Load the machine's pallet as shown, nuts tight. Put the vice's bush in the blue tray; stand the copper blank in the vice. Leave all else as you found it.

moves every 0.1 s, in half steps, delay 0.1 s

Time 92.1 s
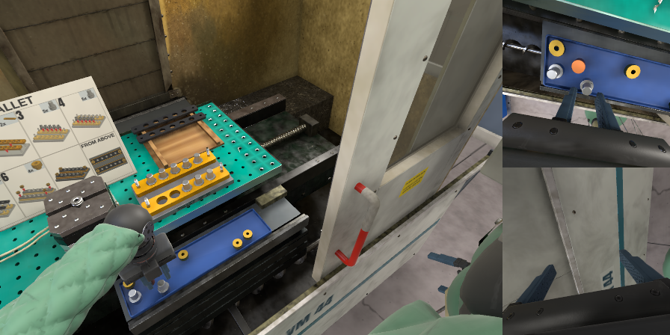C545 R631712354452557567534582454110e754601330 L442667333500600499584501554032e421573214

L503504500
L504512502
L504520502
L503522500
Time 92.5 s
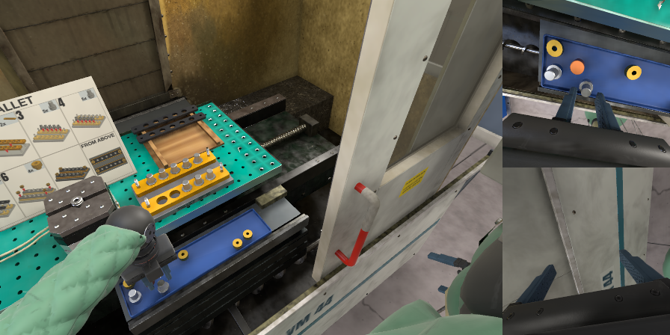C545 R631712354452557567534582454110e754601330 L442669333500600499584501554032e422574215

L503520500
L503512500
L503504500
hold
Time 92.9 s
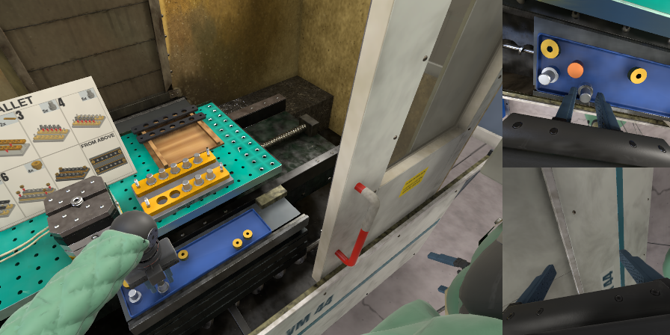C545 R631712354452557567534582454110e754601330 L442673333500600499584501555032e423576215

L503498497
L503498497500500500468
hold
hold
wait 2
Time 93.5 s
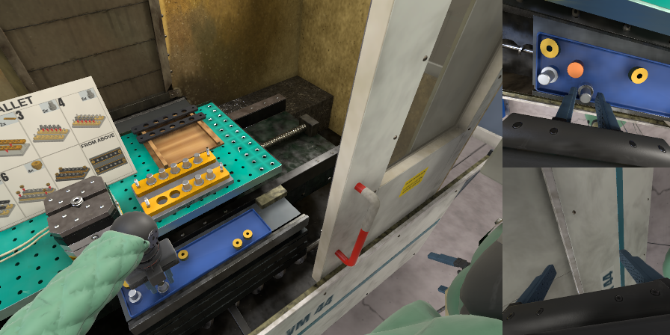C545 R631712354452557567534582454110e754601330 L442673333500600499584501555032e423576215

hold
hold
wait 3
L503484500
L503466503
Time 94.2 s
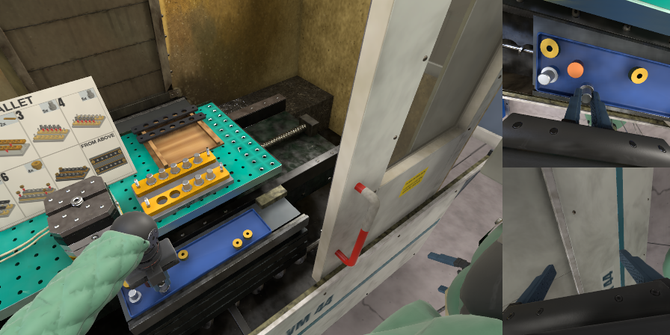C545 R631712354452557567534582454110e754601330 L442673333500600499584501555016e423576215

L502440517
L503420533
L507410554
L510414571
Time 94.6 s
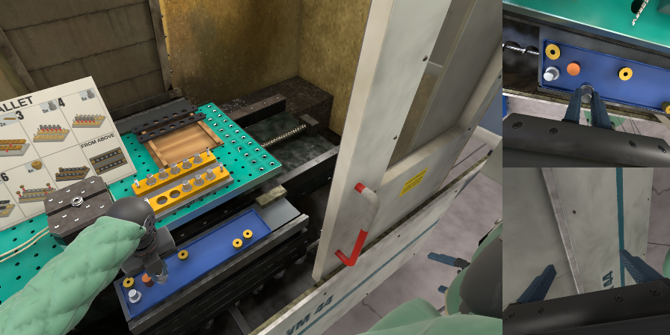C545 R631712354452557567534582454110e754601330 L443660337500600499584501555016e421574218

L512418588e493528573
L512426591
L512428599
L512438599
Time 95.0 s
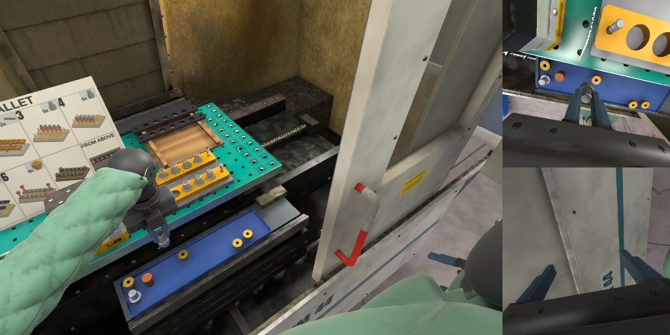C545 R631712354452557567534582454110e754601330 L444646353500600499584501554016e420578230

L512450596
L509462588
L507482571
L507498554
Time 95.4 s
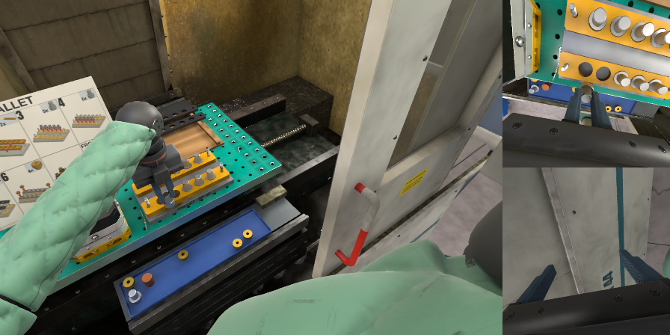C545 R631712354452557567534582454110e754601330 L446635375500600499584501555016e422587253

L505508534
L502510517
L500508503
hold
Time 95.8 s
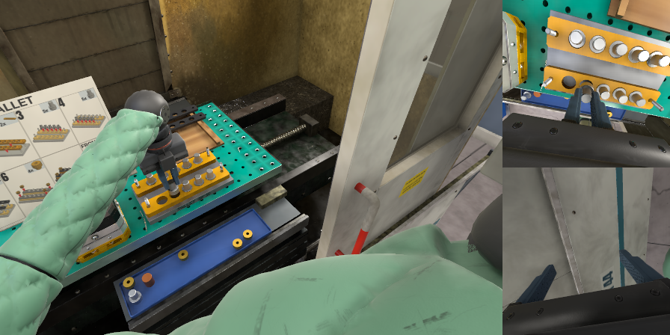C545 R631712354452557567534582454110e754601329 L447637382500600499584501555016e423589258

hold
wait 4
L500498497
hold
hold
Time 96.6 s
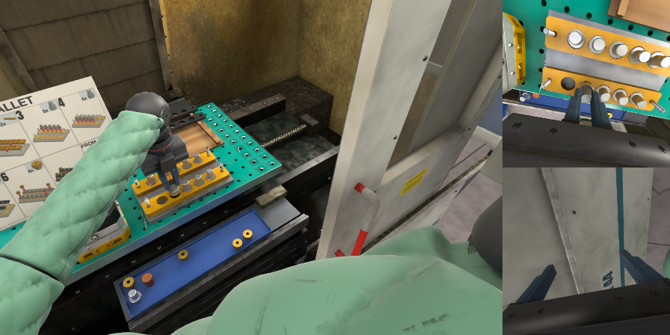C545 R631712354452557567534582454110e754601330 L447638382500600499584501554016e423589258

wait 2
L500500497
L501504499
L501508499
L503512500
